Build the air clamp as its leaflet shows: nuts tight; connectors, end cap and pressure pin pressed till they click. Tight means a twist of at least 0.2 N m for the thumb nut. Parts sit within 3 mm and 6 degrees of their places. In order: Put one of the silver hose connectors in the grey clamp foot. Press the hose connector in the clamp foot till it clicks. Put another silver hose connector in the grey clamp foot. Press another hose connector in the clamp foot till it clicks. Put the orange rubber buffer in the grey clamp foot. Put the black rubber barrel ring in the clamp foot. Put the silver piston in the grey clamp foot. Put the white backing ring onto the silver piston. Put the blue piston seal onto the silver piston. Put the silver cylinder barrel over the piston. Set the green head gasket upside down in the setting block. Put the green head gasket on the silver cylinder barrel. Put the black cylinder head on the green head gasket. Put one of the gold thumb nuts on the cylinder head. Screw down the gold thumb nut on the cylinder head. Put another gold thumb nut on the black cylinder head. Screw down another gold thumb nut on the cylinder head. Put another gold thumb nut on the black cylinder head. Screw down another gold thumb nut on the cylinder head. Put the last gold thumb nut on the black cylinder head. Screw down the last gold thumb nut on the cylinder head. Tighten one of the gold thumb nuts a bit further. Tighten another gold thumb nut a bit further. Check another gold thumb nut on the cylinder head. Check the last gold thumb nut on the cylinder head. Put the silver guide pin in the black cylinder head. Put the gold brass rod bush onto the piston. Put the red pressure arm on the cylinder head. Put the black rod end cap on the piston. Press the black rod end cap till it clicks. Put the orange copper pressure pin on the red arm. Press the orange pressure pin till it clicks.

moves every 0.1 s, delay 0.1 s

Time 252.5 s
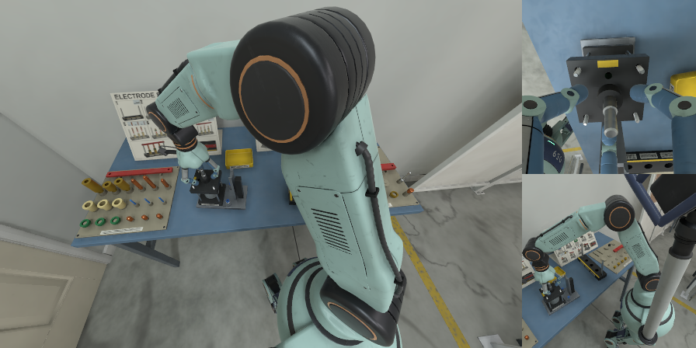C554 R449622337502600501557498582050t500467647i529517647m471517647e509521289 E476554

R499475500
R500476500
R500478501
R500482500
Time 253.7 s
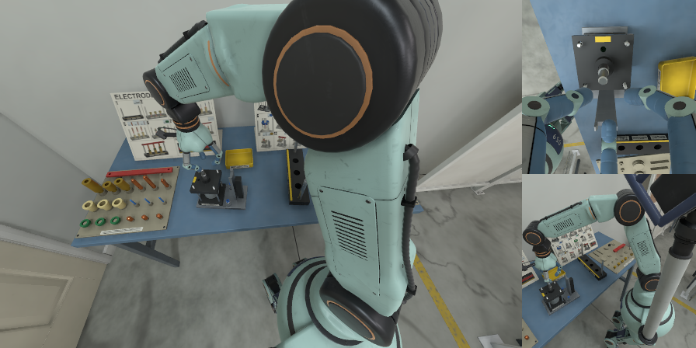C554 R456609339501600501554498584039t500472646i524513646m477514646e516517286 E476554

R545501514500494500500
R549501515499493500500
R550500514499493500500
R549499514500494499500
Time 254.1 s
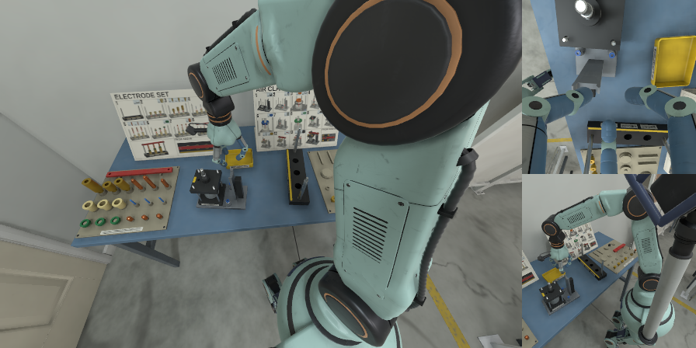C554 R476610345500600500546500589041t500471647i525514646m475514646e526513284 E476554

R548499514500494499500
R546499515500494500500
R546499517500494500500
R547500516500493499500
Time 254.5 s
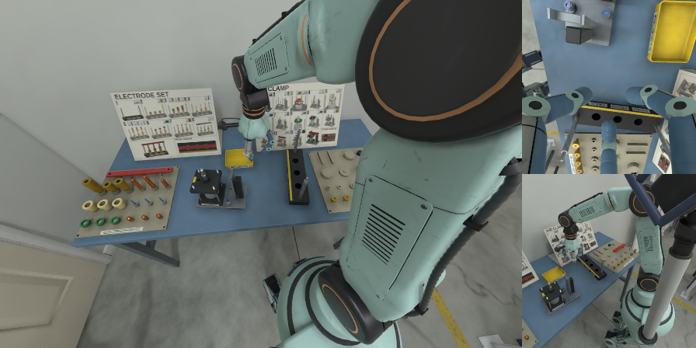C554 R497609352499600500537500593042t500471647i525514646m475514646e533510281 E476554

R548501514500493499500
R549502511500494499500
R549504508500494499500
R548508503500493499500
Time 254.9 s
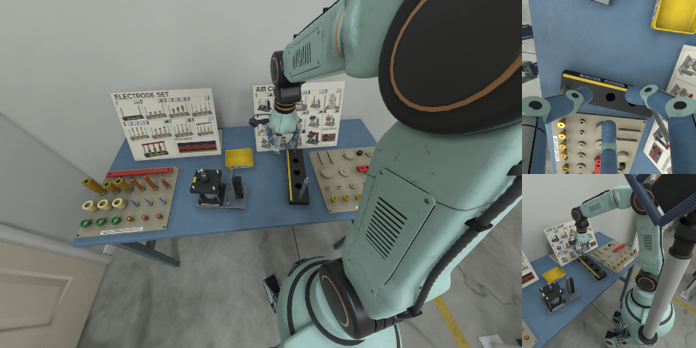C554 R521610358499600500526500596042t500471647i525514646m475514646e538510281 E476554

R548512499500492499500
R548514497500491499500
R548514496500491499500
R548515495500492499500
